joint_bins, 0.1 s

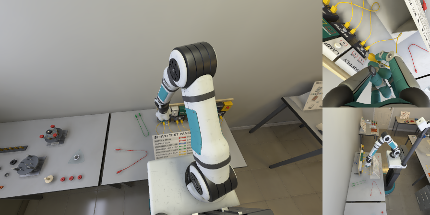R joints -14 34 123 -16 21 -57, 488 83 1066, 7 -9 -99, 7 99 -8, 23, tips 0 33 86, 12 -7 145, -6 -11 125, -10 9 145, 18 6 101. Torso joints 937. Base. Camera 15 178 1875, 59 -9 -80, -14 -99 0

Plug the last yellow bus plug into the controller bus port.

140 127 133 122 116 102 36 128 128 128 128 128 128 128 128 128 128 128 128 128 128 128 128 128 128 128
